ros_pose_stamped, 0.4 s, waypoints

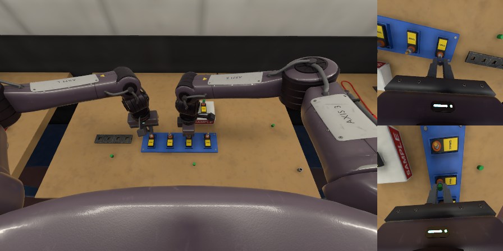R 450 1 75, 0 0 -100, -100 0 0, 13. L 451 180 95, 0 0 -100, -11 99 0, 13. Base. Head 0 60. Camera 124 2 703, 50 0 -86, 0 -100 0
right_pose: {position: {x: 0.4499, y: 0.0014, z: 0.0753}, orientation: {x: 0.707, y: -0.708, z: 0.000, w: 0.000}}
right_gripper: {position: 0.0126}
left_pose: {position: {x: 0.4505, y: 0.1801, z: 0.0952}, orientation: {x: -0.056, y: 0.998, z: 0.001, w: 0.002}}
left_gripper: {position: 0.0132}
base: {forward: 0.0000, left: 0.0000, turn_left: 0.000}
head: {pan: 0.001, tilt: 1.039}

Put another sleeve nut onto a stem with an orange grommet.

right_pose: {position: {x: 0.4500, y: 0.0005, z: 0.0807}, orientation: {x: 0.707, y: -0.708, z: 0.001, w: 0.000}}
right_gripper: {position: 0.0306}
left_pose: {position: {x: 0.4508, y: 0.1800, z: 0.0727}, orientation: {x: -0.056, y: 0.998, z: 0.001, w: 0.003}}
left_gripper: {position: 0.0003}
base: {forward: 0.0001, left: 0.0000, turn_left: 0.000}
head: {pan: 0.003, tilt: 1.038}
